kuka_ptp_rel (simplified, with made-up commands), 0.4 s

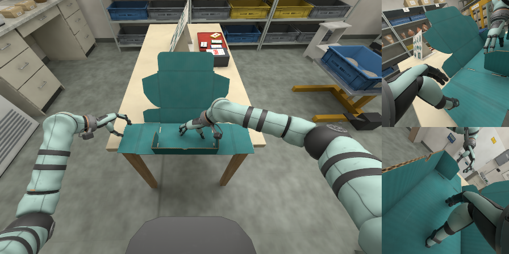R joints 66 37 -68 85 98 -53 -14, 503 -7 792, 2 3 -100, 18 98 4, 81, tips 13 -11 103, 18 89 104, 3 90 105. L joints 20 33 9 97 94 -85 11, 509 278 835, -1 -46 -89, -91 38 -19, 46, tips 12 -10 105, 18 -68 106, 3 -69 106. Torso joints 220. Base. Head 0 45. Camera 149 0 1334, 59 0 -80, 0 -100 0

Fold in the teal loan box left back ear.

R: PTP_REL {A1 -0.02, A2 0.02, A3 -0.02, A4 0.07, A5 -0.07, A6 0.02, A7 0.06}
L: PTP_REL {A1 6.53, A2 -2.52, A3 1.67, A4 -13.40, A5 1.20, A6 5.54, A7 3.38}
L: GRIP(58.1)
L: SET_thumb({thumb_x -0.1, thumb_y 5.7, thumb_z 0.1})
L: SET_index({index_x 0.0, index_y -6.6, index_z 0.1})
L: SET_middle({middle_x 0.0, middle_y -6.5, middle_z 0.0})
